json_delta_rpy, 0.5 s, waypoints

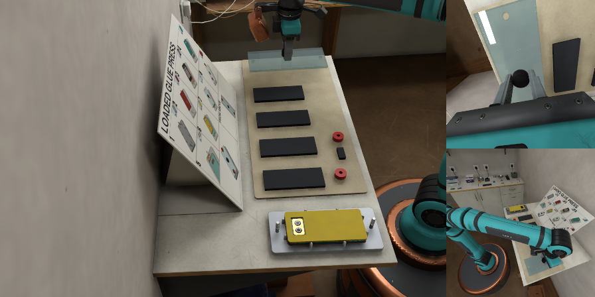R 585 -110 74, 0 0 -100, -35 94 0, 31. Camera 380 974 832, 25 -64 -73, -95 -31 -5

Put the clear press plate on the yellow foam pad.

{"arm": {"position": {"x": -70.5, "y": 184.5, "z": 23.8}, "rotation": {"roll": 0.4, "pitch": 0.1, "yaw": -1.8}, "grip": 0.19}}
